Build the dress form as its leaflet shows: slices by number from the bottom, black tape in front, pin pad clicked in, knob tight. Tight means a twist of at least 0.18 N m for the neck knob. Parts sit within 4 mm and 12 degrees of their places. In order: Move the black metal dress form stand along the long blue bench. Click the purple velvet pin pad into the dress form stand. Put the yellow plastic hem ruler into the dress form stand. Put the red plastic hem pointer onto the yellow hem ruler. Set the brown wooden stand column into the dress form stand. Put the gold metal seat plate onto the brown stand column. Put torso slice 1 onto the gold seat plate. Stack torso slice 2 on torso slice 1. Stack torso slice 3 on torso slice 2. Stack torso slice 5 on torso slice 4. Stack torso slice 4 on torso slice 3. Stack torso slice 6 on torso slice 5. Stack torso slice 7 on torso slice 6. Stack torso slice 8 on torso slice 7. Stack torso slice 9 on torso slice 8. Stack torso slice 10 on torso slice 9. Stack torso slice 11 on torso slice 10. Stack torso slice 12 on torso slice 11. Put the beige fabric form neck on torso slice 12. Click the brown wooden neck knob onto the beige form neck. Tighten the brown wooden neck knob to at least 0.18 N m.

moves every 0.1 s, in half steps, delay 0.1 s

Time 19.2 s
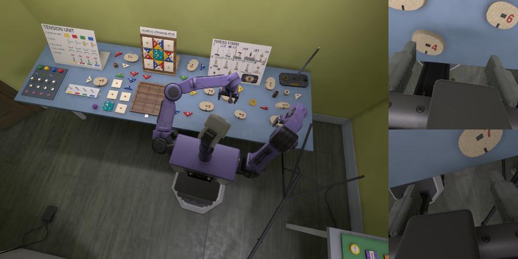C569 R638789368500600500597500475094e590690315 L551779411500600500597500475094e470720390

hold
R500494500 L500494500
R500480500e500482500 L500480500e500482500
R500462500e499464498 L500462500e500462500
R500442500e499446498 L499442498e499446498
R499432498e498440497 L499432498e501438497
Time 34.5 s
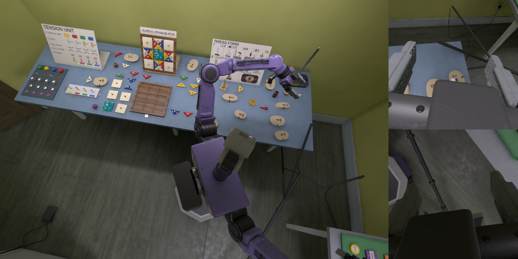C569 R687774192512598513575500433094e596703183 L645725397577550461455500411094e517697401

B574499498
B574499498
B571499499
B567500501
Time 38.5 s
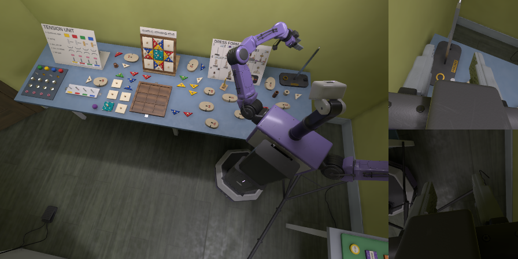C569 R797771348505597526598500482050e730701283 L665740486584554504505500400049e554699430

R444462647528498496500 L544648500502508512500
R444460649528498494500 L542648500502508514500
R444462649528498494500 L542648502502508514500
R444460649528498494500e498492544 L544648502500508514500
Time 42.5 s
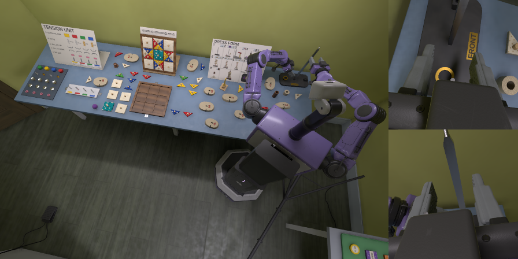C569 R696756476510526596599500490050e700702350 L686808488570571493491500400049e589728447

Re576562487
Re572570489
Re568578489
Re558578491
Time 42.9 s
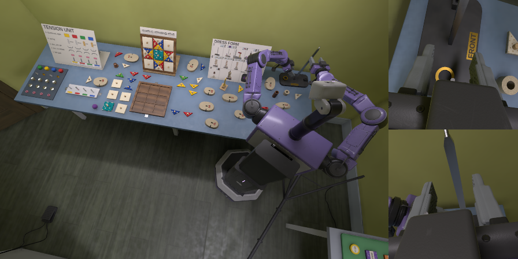C569 R696756476510526596600500490050e712711348 L686808488570571493491500400049e589728447

hold
hold
hold
hold
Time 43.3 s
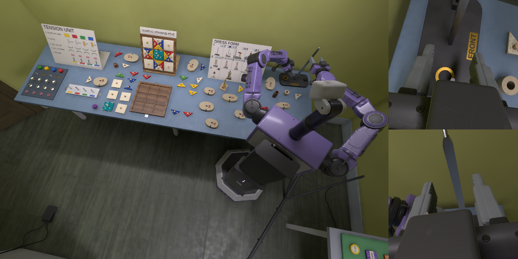C569 R696756476510526596599500490050e719720347 L686808488570571493491500400049e589728447

hold
hold
R502500502 L504500498
R504500520 L522500496
R506498540 L542500496
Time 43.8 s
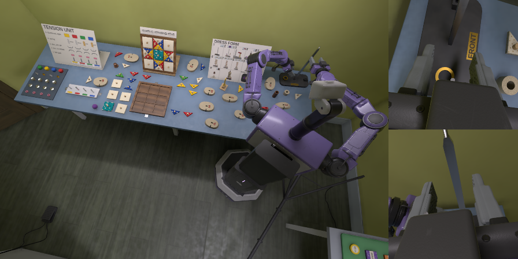C569 R696756476510526596600500490050e719720347 L686808488570571493491500400049e589728447

R507500558 L558500495
R511500566 L566500495
R511500566 L568500495
R509500562 L564498493
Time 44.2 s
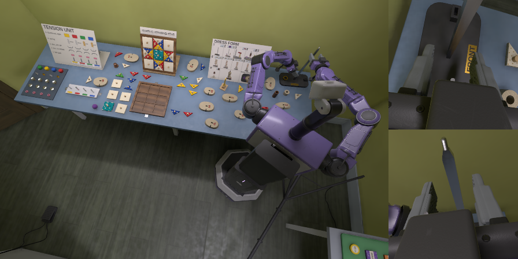C569 R697756483510526596600500490050e714722352 L693808487570571493491500400049e595730446

R506498544502500500500 L546498494
L526498496502500500500
R502498510
hold
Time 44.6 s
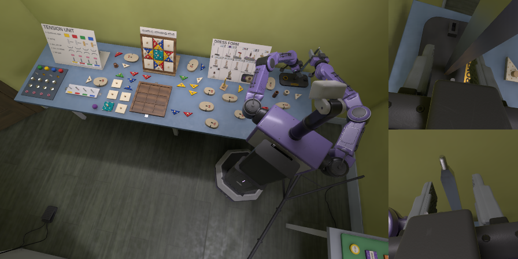C569 R698756491510526596600500490050e707725357 L701808486570571493491500400049e602732444

hold
R500500500500500500460 L500500500500500500460
R500500500500500500460 L500500500500500500460
R500500500500500500460 L500500500500500500460
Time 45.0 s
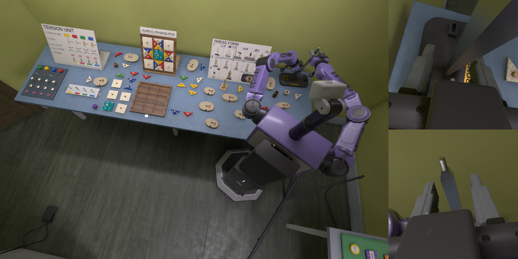C569 R699756491510526596600500490045e707725357 L701808486570571494491500400049e603732444

R502500500500500500485 L500500500500500500480
hold
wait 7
R502478500 L500480498
R502458500 L500460498
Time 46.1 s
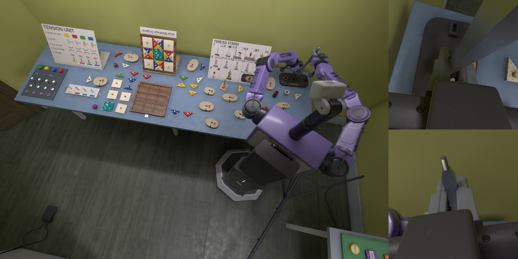C569 R698756491510525596600500490014e707726357 L701808487570571494491500400012e603733444

R502438498e490460494 L500438498
R500418494 L498418498
R494402488 L496404496
R494396482 L496404492
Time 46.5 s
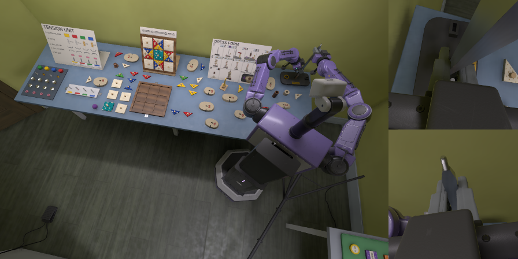C569 R699751493509528596600500491014e705721357 L702802488569572493490499400012e602729443

R496402486 L496404492
R500408488504502498500 L498412494
R504418480504506498500 L502420484500504498500
R510426464504510498500 L508428468500510498500
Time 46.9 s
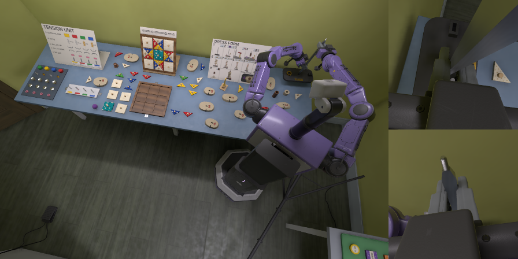C569 R699739492509527596600500491014e702713355 L702790487569572493490500400012e600722442

R519440442504518498500 L515444442500516498500
R525456422504522498500 L523460424502520496500
R531470410504524498500e539454446 L527474410502524496500
R535478404504526498500e537456442 L529482406502526498500
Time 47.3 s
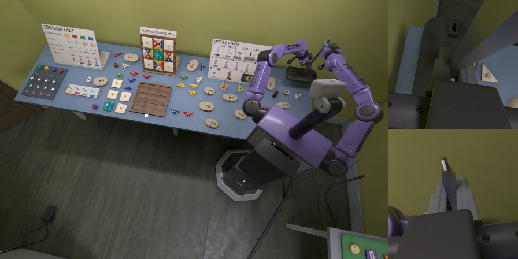C569 R702733485518527595598500482014e703706351 L704784480569571487482499402012e600718441

R535482404504528498500e533458442 L527486406502528498500
R535482404504528498500e523456442 L527486406502528498500
R533484402504528498500e515456446 L527486406500528498500
R533484402504528498500e509458446 L527486406500528500500
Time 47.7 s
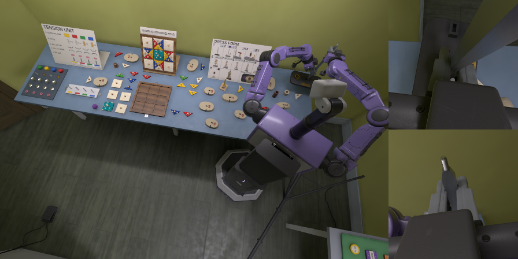C569 R708732472531527591595500467014e708699342 L710784467567571477468500405012e602717440

R533484402504528498500e505458448 L527488406500528500500
R531486402504528498500e501460448 L525488406502528500500
R531486402504528498500e499462450 L525488406502528500500
R529486402504528498500e497464450 L525490406502528498500
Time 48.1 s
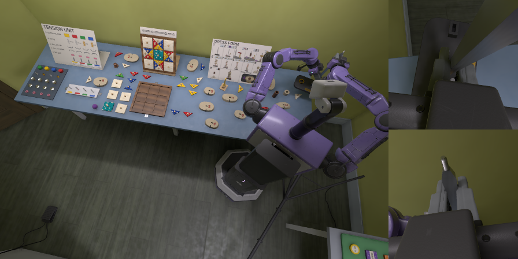C569 R714732459545527585589500454014e709693334 L715783453562571468454500411012e607717438

R531486402502528498500e495466452 L527488406500528498500
R529486406502526498500e492468454 L527488408500528498500
R529486414504524498500e492472458 L523490416500526500500
R523488426504520498500 L519490430502522500500
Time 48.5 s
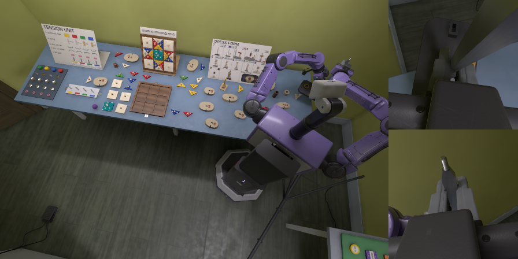C569 R719732447555527579582500443014e709687326 L719783441558571460443500418012e612718436

R513488446504514498500 L511490450
hold
hold
hold
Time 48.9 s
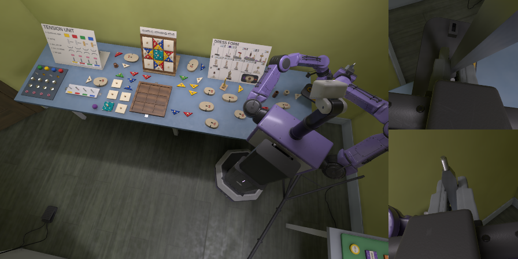C569 R723732438562526574576500435014e708685322 L723783432554571455435500424012e616719434

hold
hold
hold
R492484490 L492486492
R490482488 L490486490
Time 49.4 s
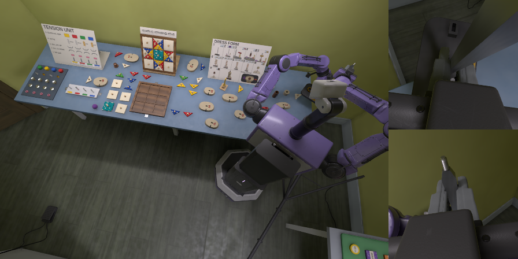C569 R723732438563526573576500435014e708685322 L723783433553571455435500424012e616719434

R488480488 L488484490
L490484492500500498500
hold
hold
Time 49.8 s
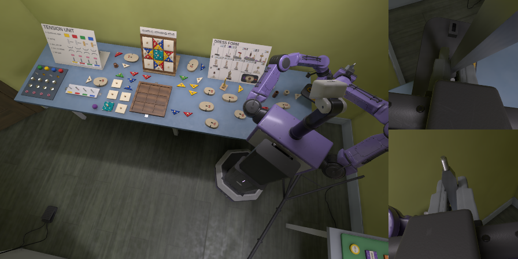C569 R723731437563526573576500435014e708684321 L722783432554571455435500424012e615718434

hold
hold
B498500495
B495500486
B490500472
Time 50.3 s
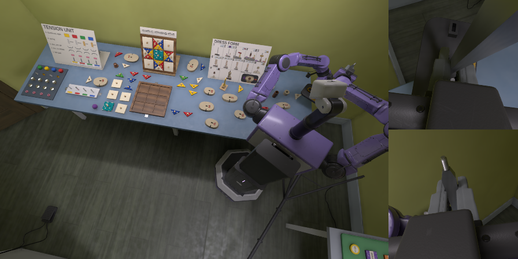C569 R723731437563526573576500435014e708684321 L722783432554571455435500424012e615718433

R494486486 L496488488 B485501459
B480501447
L497488484 B476501437
R493484487 B473502429
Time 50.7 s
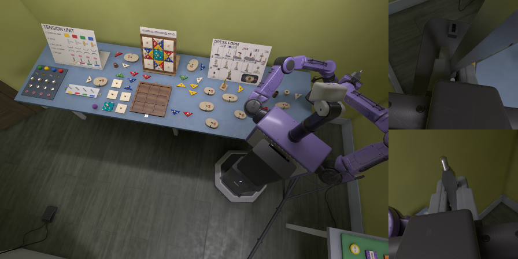C569 R730731422570526567569500428014e703684307 L729783417549571449428500431012e623718429

B471502422
B470502418
B468503416
R490486495 B468503414
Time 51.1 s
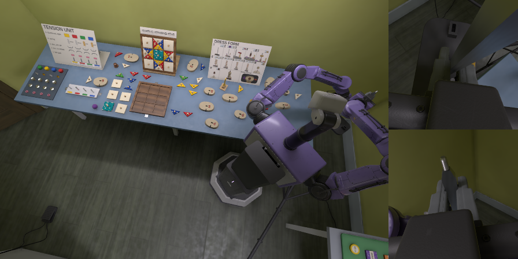C569 R740731387582526551553500415014e690684281 L738783382537571440415500447012e636718417

B468503416
L489488496 B470502422
B472502428
L490490503 B476502436
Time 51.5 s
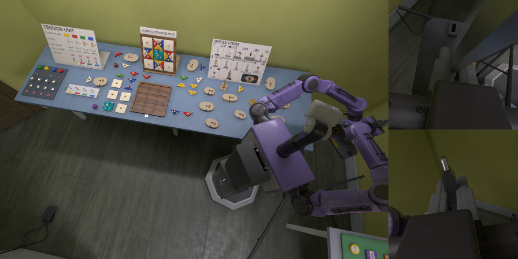C569 R742731347592526530532500405014e669684256 L739783342522571433405500468012e648718400

B479502444
R492488503 L494490505 B483501456
B487501468
R491486505 L494490508 B492501481
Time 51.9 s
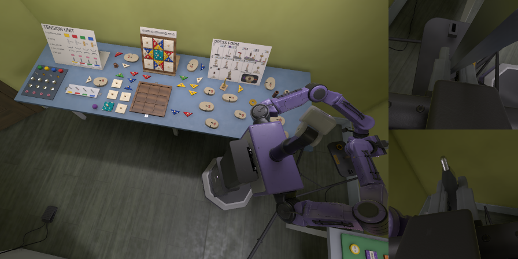C569 R738731319595526515516500401014e651684241 L734783315511571430401500484012e654718387

R491486508
L495490510 B495501499
R493488507 B488501501
B479501500
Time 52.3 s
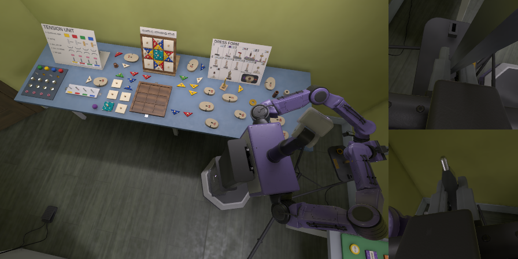C569 R736731315596526512512500401014e647684239 L732782311509571430401500487012e655718385

B471500502
B462500502
B455500503
B448500501
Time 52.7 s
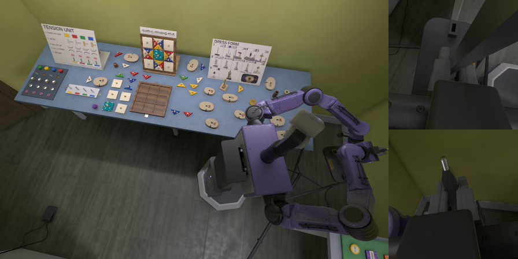C569 R726731313596526512512500401014e636684238 L722783309509571430401500488012e644718383

B442500501
B437500501
B433500500
B428500501
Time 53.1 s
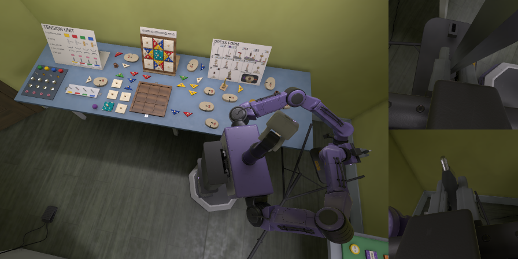C569 R707731311596526512512500401014e614684235 L703783307509571430401500488012e622718381

B425500500
B423500500
B423500500
B422500500
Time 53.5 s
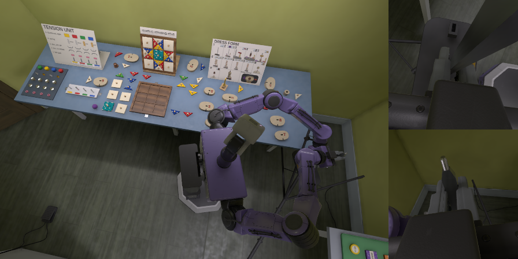C569 R674731307596526512512500401014e584684232 L670782303509571430401500488012e592718377

B423500500
B425500500
B428500500
B432500500
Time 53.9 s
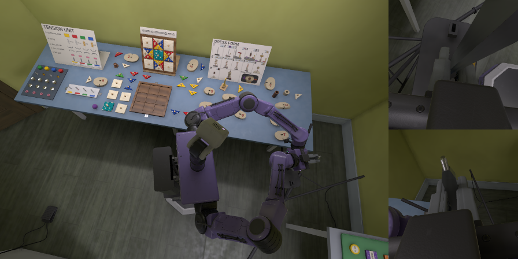C569 R647731304596526512512500401014e554684228 L643783300509571430401500488012e562718373

B437500500
R494488500 B442500500
B448500499
B454500499
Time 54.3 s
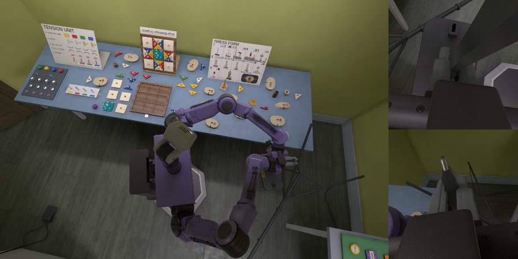C569 R620731300596526512512500401014e528684225 L616782297509571430401500488012e536718370

B462500500
B469500500
B478500500
B486500500
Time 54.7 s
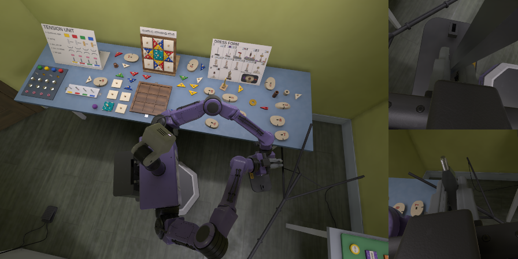C569 R602731298596526511512500401014e512684223 L598782294509571430401500488012e520718368

hold
B499500503
B501500510
B500500520
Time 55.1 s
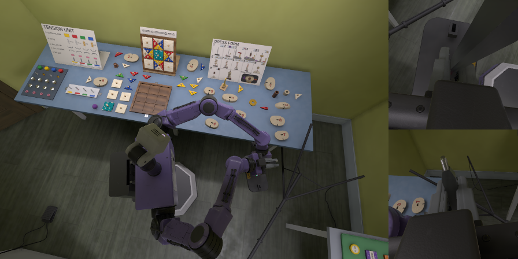C569 R597731298596526512512500401014e509684223 L594782295509571430401500487012e516718368

B500500530
R485484504 B500500539
L489488506 B500500547
B500500554
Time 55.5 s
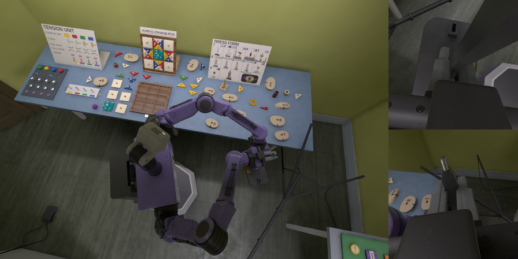C569 R596731310595526519520500402014e513684228 L593782306514571431402500480012e510718374

R491488501 B500500561
R489486502 L492490503 B500500567
B500500573
B500500578
